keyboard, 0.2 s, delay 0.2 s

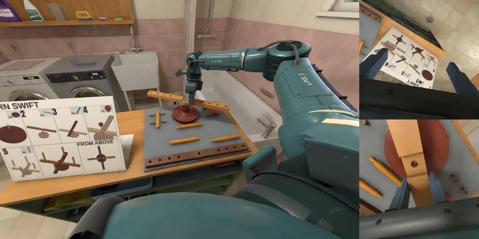R 65 374 544, 0 100 0, 31 0 95, 33. L -351 4 93, 0 100 0, -87 0 -49, 110. Base. Head -29 43. Camera 495, 0 69 73, 100 0 0

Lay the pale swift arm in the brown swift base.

R> d1 f4 x12
